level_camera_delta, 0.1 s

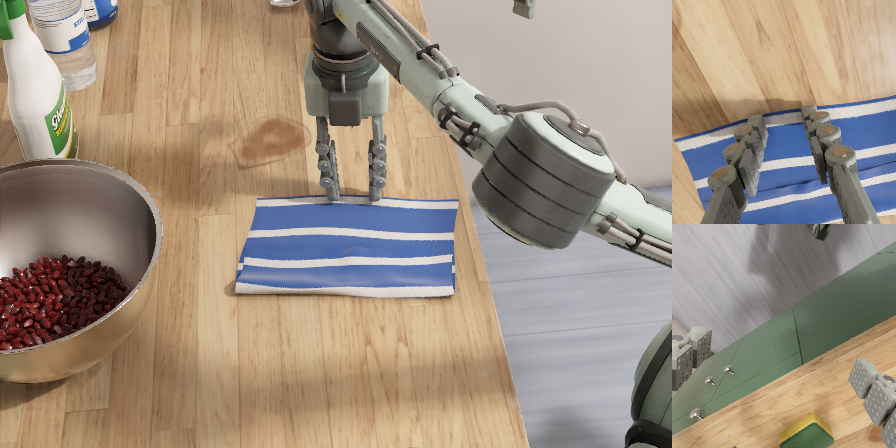R 211 711 1110, 0 100 0, -65 0 -76, 116. L -27 833 931, 0 100 0, 100 0 -8, 34. Camera 1771, -4 69 72, 100 6 0

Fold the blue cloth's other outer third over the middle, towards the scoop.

R500500500 L500507500500500500488
